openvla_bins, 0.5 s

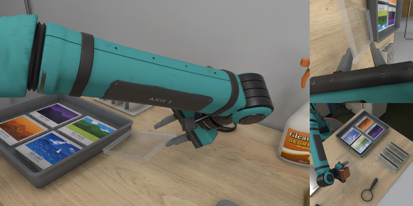R 25 78 612, -68 38 62, -53 -85 -6, 42. Camera 400, 2 -91 -42

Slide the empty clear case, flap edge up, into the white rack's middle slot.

117 111 126 120 122 123 97
